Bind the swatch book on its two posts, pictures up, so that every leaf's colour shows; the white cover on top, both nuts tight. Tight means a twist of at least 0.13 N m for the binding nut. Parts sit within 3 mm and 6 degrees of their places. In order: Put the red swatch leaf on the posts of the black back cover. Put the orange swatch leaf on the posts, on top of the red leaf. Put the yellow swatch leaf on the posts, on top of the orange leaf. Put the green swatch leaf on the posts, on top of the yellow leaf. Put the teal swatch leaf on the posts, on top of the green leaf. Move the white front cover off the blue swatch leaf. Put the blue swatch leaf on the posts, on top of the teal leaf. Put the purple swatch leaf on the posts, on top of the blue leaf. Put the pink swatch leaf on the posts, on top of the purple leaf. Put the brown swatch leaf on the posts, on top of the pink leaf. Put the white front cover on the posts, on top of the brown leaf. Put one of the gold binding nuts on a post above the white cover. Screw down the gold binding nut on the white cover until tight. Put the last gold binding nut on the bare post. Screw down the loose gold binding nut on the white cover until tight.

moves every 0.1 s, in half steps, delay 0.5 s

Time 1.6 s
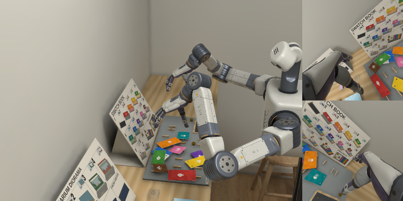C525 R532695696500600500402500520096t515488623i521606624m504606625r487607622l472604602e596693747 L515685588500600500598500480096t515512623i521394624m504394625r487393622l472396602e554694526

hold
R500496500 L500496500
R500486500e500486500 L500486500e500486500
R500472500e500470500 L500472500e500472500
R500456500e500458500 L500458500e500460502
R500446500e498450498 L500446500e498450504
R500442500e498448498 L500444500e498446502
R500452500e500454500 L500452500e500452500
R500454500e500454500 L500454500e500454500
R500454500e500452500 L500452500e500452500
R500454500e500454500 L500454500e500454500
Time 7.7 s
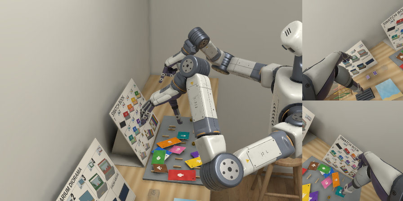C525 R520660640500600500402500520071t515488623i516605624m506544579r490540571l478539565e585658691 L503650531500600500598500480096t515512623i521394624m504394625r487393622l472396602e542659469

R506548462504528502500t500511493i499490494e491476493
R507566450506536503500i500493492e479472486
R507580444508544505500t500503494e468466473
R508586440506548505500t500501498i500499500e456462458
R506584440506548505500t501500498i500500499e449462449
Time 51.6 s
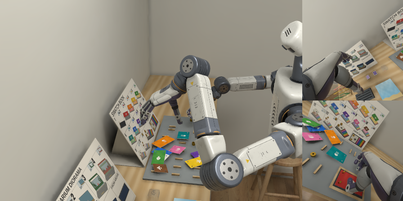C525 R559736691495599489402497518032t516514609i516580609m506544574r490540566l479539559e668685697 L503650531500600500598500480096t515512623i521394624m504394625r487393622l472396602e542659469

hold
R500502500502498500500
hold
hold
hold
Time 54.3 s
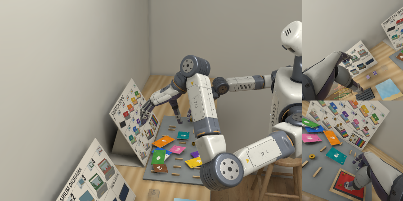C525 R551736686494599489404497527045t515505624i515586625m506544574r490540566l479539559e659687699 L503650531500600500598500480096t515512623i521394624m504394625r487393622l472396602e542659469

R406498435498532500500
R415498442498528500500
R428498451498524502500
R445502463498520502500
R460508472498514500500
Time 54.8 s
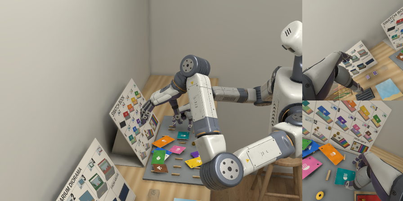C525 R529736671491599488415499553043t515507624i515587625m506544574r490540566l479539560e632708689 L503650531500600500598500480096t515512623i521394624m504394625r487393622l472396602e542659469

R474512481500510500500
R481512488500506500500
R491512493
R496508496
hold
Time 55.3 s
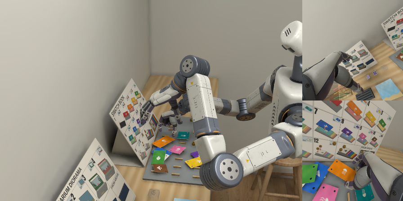C525 R512736659489599488427500568043t515507624i515587625m506544574r490540566l479539560e611716675 L503650531500600500598500480096t515512623i521394624m504394625r487393622l472396602e542659469

hold
hold
R500510502
R500520502500502500500
R500528500
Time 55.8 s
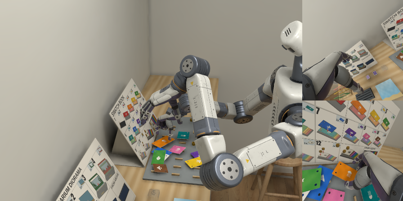C525 R510738657489599488429500570043t515507624i515587625m506544574r490540566l479539560e608717673 L503650531500600500598500480096t515512623i521394624m504394625r487393622l472396602e542659469

R498530498
R498528500
R500522500
R500516500
R500510500
hold
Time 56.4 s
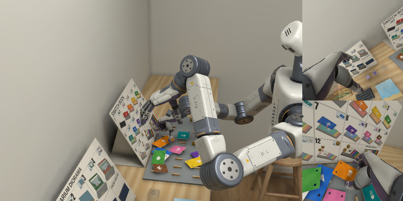C525 R510742657488599488429500571043t515507624i515587625m506544574r490540566l479539560e609718672 L503650531500600500598500480096t515512623i521394624m504394625r487393622l472396602e542659469

hold
Rt500505500i500494500
hold
Ri500494500
Rt500504500i500496500
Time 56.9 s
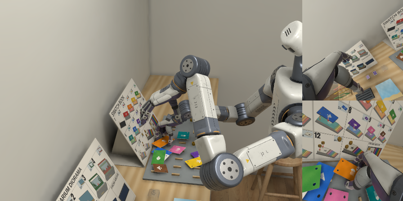C525 R509747657488599488429500571043t515507624i515587625m506544574r490540566l479539560e610719671 L503650531500600500598500480096t515512623i521394624m504394625r487393622l472396602e542659469

Rt500502500i500497500r500500499
Rt500506500i500493500m500500498r500500498l500500498
Rt501511499i501489499m500500497r500500497l501500497
Rm500500497r500500497
Rt501513499i501488499m500500497r500500497l501501497
Rt500509499i500492499m500500497r500500497
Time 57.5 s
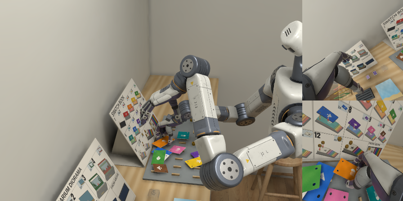C525 R509747658488599488429500571036t515511625i515581625m506544574r490540566l479539560e610719671 L503650531500600500598500480096t515512623i521394624m504394625r487393622l472396602e542659469

Rt500506500i500496500m500500497r499500497l500500498
R500502500498500500500t500504499i500499500m500500497r499500497l500500498
Rt500503500i500501501m500500497r500501498
R500504500t500502500i500502501m500500499
Rt500501500m500500501r500501501l500500501
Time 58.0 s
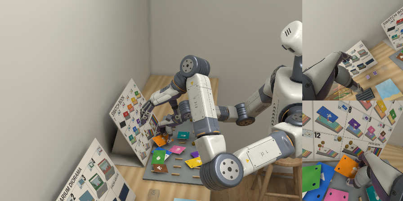C525 R509746658488599488429500571024t516518624i516571625m506544570r491540562l479540556e610719671 L503650531500600500598500480096t515512623i521394624m504394625r487393622l472396602e542659469

Rt500501500m500500502r500500502l500500502
R504502496m500500503r500500503
R509502493t499500500i500500499l500500502
R509502491t500501500i500500499m500500501r499500500l500499500
Rt500499500i500500501m500500498r500500498l500500499
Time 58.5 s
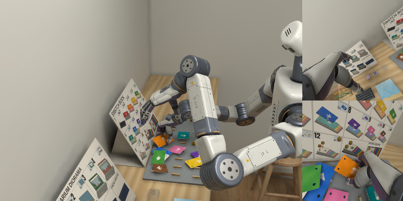C525 R509746657489599488429501571025t515518624i515573626m506544567r490541559l479540554e610719671 L503650531500600500598500480096t515512623i521394624m504394625r487393622l472396602e542659469

R500500498t500497500i500502501
Rt500495500i500504500
Rt500492500i500509499m500500502r500500502l500500501
Rt500495500m500500504r500499503l501499502
Rt500498500i500504500m500500505l501499503
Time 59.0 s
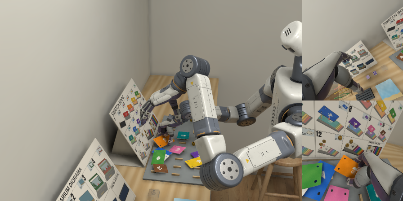C525 R511747656489599488429501571026t515518624i515575625m506544570r490541561l478540556e611720671 L503650531500600500598500480096t515512623i521394624m504394625r487393622l472396602e542659469

Rt500499500i500502500r500500502
Rt500493500i500507500m500500502r500500502l500500502
hold
Rm500500501r500500502l500500501
Rl500500501
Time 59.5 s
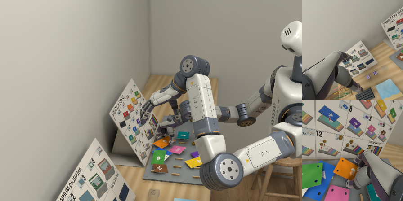C525 R511747656489599488429501571038t515511624i515583625m506544572r491540563l479539557e611720671 L503650531500600500598500480096t515512623i521394624m504394625r487393622l472396602e542659469

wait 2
R500492500
R500480500
R500470500
R498468500
R498474498
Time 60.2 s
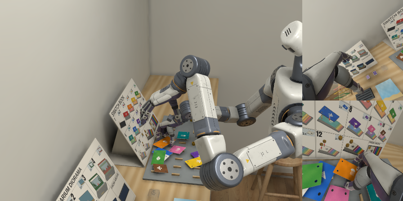C525 R511747656488599488429501571048t515503624i515590625m506544574r491540566l479539559e611720671 L503650531500600500598500480096t515512623i521394624m504394625r487393622l472396602e542659469

R498482498
R500490500
hold
hold
hold
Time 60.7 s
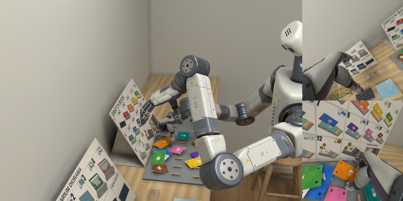C525 R511741656488599488429500571049t515503624i515590625m506544574r491540566l479539560e609719671 L503650531500600500598500480096t515512623i521394624m504394625r487393622l472396602e542659469

hold
Rt500497500i500503500
Rt500492500i500509500
Rt500488499i500513499
Rt500488498i500511498
Rt500492499
Ri500503499
hold
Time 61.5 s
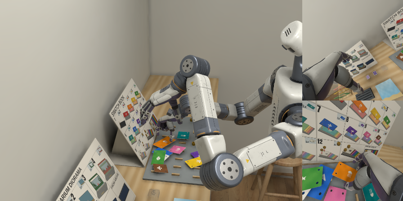C525 R511739656488599488429501571051t515502624i515592625m506544574r491540566l479539560e609718672 L503650531500600500598500480096t515512623i521394624m504394625r487393622l472396602e542659469

hold
hold
hold
hold
R500510500500498502500t500505501i500490502
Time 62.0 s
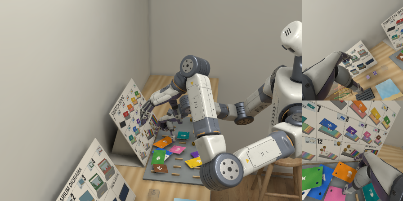C525 R511739656488599488429501571072t515488623i515606623m506544574r491540566l479539560e609718672 L503650531500600500598500480096t515512623i521394624m504394625r487393622l472396602e542659469

R500522500500496502500t500511501i500481498
R500532500t500514501i500483497
R500534498500496500500t500512497i500490493
R500530498t500511492i500496494
R502524498498498502500t500506497i500496497
R500516500t500505503i500493497m500500498r499500498l500500498
R500512500t500498501i500500499m500499500r499500500l501500500
R500508500t500501496i500502500m500500501
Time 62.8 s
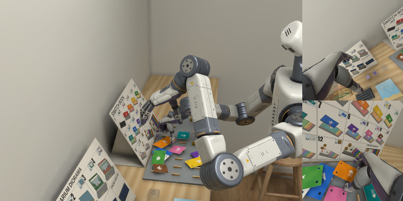C525 R511744656488598487428500569050t515500624i515587622m506544574r491540566l479539560e611719671 L503650531500600500598500480096t515512623i521394624m504394625r487393622l472396602e542659469

Rt500504496i500500501m500500501
R500508500t501507497i501494500m500500497r500500497l500500498
Rt501510499i501492499
R500504502502500500500t501507499i500496499m500500497l501500497
Rt500508500i500495499m500500497r500500497l501501497
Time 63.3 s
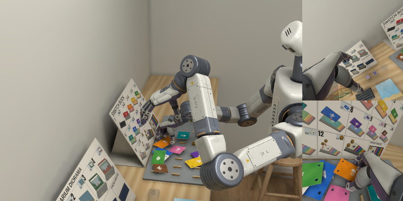C525 R511747656487598486427500568039t515509622i515581616m506543573r490540565l479539559e613720671 L504650531500600500598500480096t515512623i521394624m504394625r487393622l472396602e542659469

Rt500508499m500500497
Rt500509499i501495499m500500497r500500497l500500498
Rm500500497r500501497l500500498
Ri501495498m500500497l500500498
Rm500500497r500501497l500501498
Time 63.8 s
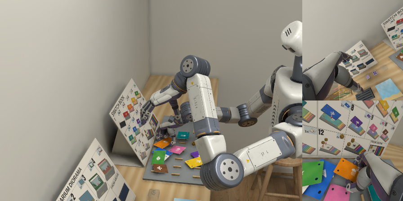C525 R511748656488598486427500568036t515510618i515579616m506544571r490540563l479539557e613720671 L503650531500600500598500480096t515512623i521394624m504394625r487393622l472396602e542659469

R500500500m500500497r500501498l500501498
R500494500e497494508
R498484500
R498472500t500507498m500501499r500501499l500501499
R500468498
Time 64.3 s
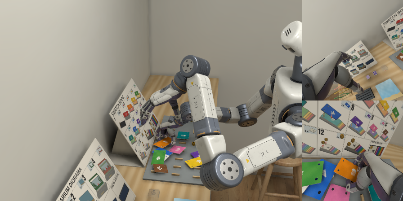C525 R511748656488598487427500568036t515511617i516579616m506544566r490541558l479540553e613720671 L503650531500600500598500480096t515512623i521394624m504394625r487393622l472396602e542659469

R502468500i500496498r500501499
R500472500m500501500
R500480502t500494497i500504494m500499512r500498510l501497509
R500488500t501497492i500504494
R500494500
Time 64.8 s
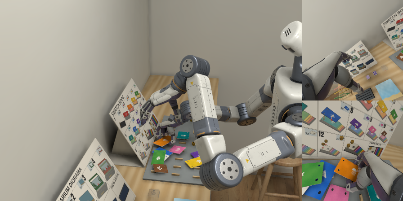C525 R511745656488598487427500568029t515516616i516576615m506544563r490542556l478541551e612719672 L503650531500600500598500480096t515512623i521394624m504394625r487393622l472396602e542659469

Rt500499499i500501500m500500502
Rt500504499i501496499m500500498r500500499l500501499
Rt500501499i500500499m499500500r500500501l500501500
Ri499501499m500500501
Ri499502500r500500501l500500501
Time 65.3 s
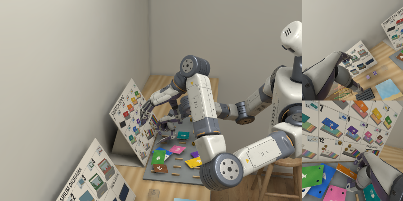C525 R511740656488598487427500568030t516515610i516577608m506543573r490540565l479539559e610718673 L503650531500600500598500480096t515512623i521394624m504394625r487393622l472396602e542659469

Rt500499499
R500500500500502500500t499495505i499506509
R502500500498508498500t499493508
R504500500498512498500
R504498498498516498500i500501502
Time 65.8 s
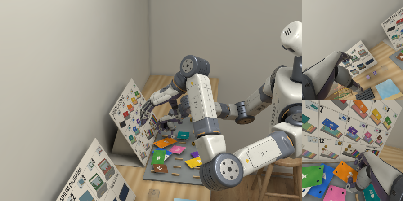C525 R511740656488598487427500568029t516517608i516578607m506543574r490540566l478540559e610718673 L503650531500600500598500480096t515512623i521394624m504394625r487393622l472396602e542659469

R504500496498516498500
R502500496498512498500
R502500500
R502500500500504500500
R502500500500502500500
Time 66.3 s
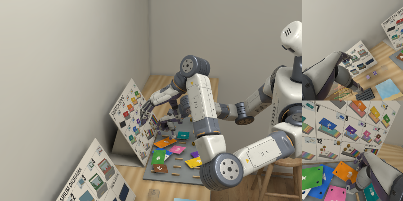C525 R511740656488598487432502573039t515509615i515584616m506543575r490540566l478539560e609719671 L503650531500600500598500480096t515512623i521394624m504394625r487393622l472396602e542659469

hold
hold
R498510500502500502500
R498520502506500505500
R500530502505500507500
